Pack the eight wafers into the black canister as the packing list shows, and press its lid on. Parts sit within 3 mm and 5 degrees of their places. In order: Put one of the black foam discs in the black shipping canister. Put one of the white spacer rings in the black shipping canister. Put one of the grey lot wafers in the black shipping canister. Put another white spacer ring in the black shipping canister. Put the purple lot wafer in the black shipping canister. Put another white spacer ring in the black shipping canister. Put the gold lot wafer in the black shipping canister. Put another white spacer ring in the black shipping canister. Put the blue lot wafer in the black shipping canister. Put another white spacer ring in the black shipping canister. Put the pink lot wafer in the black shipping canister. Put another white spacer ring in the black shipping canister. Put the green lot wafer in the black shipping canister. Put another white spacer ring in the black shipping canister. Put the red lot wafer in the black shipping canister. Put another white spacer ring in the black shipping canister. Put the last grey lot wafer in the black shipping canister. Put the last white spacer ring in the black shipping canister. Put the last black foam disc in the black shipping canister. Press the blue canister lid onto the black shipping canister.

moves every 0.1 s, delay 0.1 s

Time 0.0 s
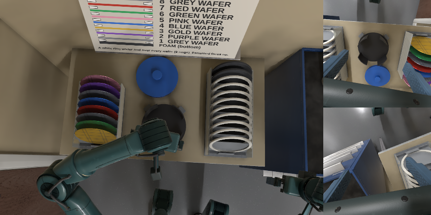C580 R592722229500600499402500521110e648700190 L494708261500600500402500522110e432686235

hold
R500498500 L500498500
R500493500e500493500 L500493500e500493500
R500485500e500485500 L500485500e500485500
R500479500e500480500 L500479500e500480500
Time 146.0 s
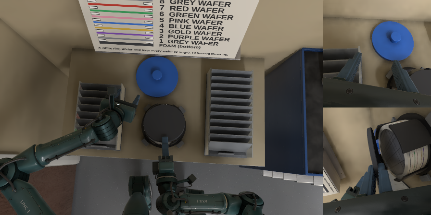C580 R499751266496530595502595470008e574756206 L474752313521575563595500469066e396710243

R500512498508499501500 L536519536
R500510499507500500500 L535520533
R500508499505500500500 L531519528500500500500
R500504499503500500500 L524515521
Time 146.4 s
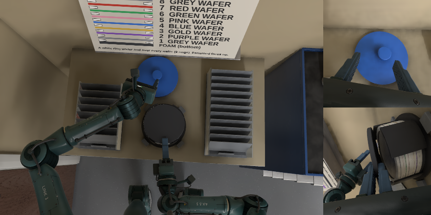C580 R499756265495520598501598480008e577756204 L489760327521575563595500469066e414715252

L516510513
L508505506
hold
hold
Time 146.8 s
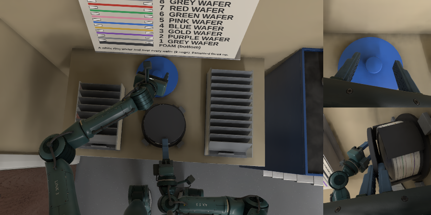C580 R499756265495519598501598481008e577756204 L493763331521575563595500468066e420716254

L500500500
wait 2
R500500501
R500500502
hold
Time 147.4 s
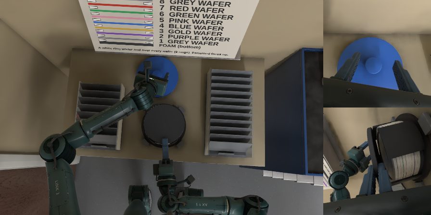C580 R499756265495519598501598481008e577756204 L493763331521574563595500468066e420716254

hold
hold
R500500500500500500525
hold
hold
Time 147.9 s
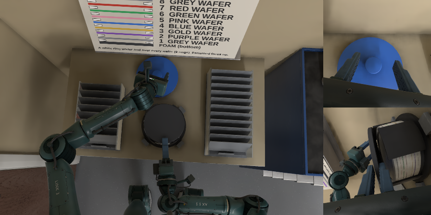C580 R499756265495519598501598481020e577756205 L493763331521574563595500468066e420716254

hold
hold
hold
R501501502497501500500 L500501500
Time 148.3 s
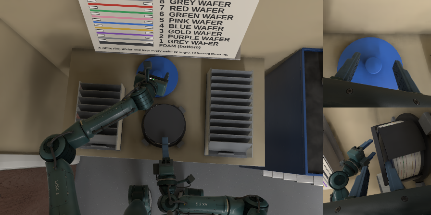C580 R499756265495519598501598481033e577756205 L493763331521574563595500468066e420716254

R503502505492503500500 L499503501
R504502507485504499500e490500505 L499505501
R503503508478503499500e485500508 L499506500
R500503504473501499500e481501509 L499507500
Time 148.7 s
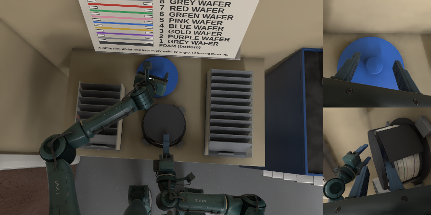C580 R500757268500540592501592460033e573756206 L493765331521575563595500468066e420716254

R496502496470497500500 L499507501
R495501488474495500500 L499506501
R498502484481497500500 L499505501
R500498486487499500500 L500505500
